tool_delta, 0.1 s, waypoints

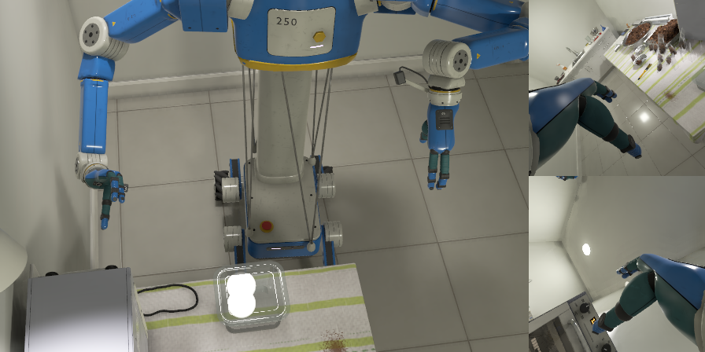R -315 1421 881, 14 1 -99, 41 -91 6, 96, tips 15 -12 123, 21 105 125, 4 107 125. L 367 1239 899, 0 100 0, -7 0 100, 96, tips 15 12 123, 21 -106 124, 4 -106 125. Base. Camera 1726, 2 82 57, 100 -2 0

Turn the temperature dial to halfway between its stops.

done
